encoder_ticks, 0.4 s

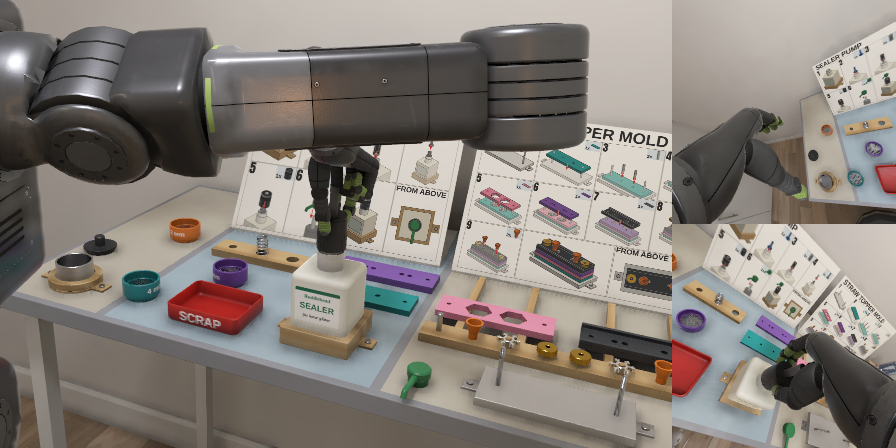R joints 33 98 -40 134 53 -67 75, 357 -407 181, 0 0 -100, 91 -42 0, 32, tips 12 23 124, 24 69 126, 6 71 125, -10 43 56, -22 42 50. L joints 103 -8 -50 68 46 -115 56, 498 -80 471, 0 0 -100, -100 0 0, 96, tips 15 12 123, 21 -106 124, 4 -106 125, -13 -107 122, -28 -104 102. Torso joints 315. Camera -523 -412 516, 93 0 -36, 2 -100 5
2425,3160,1598,3574,2655,1287,2905,32,12,23,124,24,69,126,6,71,125,-10,43,56,-22,42,50,3223,1955,1482,2820,2574,735,2690,96,15,12,123,21,-106,124,4,-106,125,-13,-107,122,-28,-104,102,315

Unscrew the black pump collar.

2418,3225,1567,3551,2713,1455,2750,17,16,59,110,21,49,119,5,52,118,-10,44,56,-21,42,50,3224,1954,1482,2820,2574,735,2690,96,15,12,123,21,-106,124,4,-106,125,-13,-107,122,-28,-104,102,315
